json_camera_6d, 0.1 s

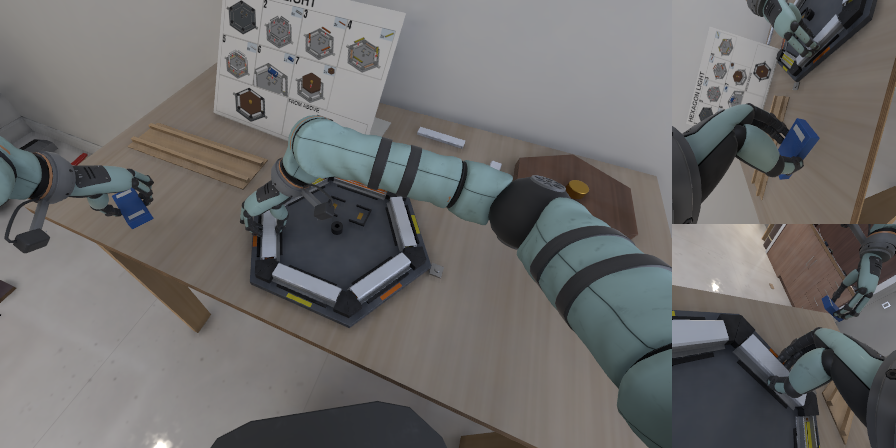R -122 10 567, -2 57 82, -99 9 -9, 19, tips 13 24 104, 17 55 105, 3 56 104. L -341 -32 520, -21 38 90, -76 52 -39, 31, tips 12 -18 104, 18 -61 105, 3 -62 105. Base. Head -8 46. Camera 497, 2 -59 -81
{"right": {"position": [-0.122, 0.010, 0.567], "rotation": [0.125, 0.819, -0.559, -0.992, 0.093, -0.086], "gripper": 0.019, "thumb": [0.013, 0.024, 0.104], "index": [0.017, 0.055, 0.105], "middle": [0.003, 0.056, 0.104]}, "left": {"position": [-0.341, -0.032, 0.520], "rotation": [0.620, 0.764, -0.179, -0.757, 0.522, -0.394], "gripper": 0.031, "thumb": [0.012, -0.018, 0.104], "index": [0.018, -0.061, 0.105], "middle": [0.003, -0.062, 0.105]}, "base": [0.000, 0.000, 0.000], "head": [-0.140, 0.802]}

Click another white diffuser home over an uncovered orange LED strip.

{"right": {"position": [-0.122, 0.010, 0.568], "rotation": [0.125, 0.819, -0.560, -0.992, 0.094, -0.084], "gripper": 0.004, "thumb": [0.014, 0.041, 0.098], "index": [0.018, 0.045, 0.102], "middle": [0.003, 0.050, 0.102]}, "left": {"position": [-0.342, -0.032, 0.520], "rotation": [0.620, 0.764, -0.178, -0.757, 0.521, -0.395], "gripper": 0.016, "thumb": [0.013, -0.032, 0.101], "index": [0.018, -0.051, 0.103], "middle": [0.003, -0.057, 0.104]}, "base": [0.000, 0.000, 0.000], "head": [-0.140, 0.802]}
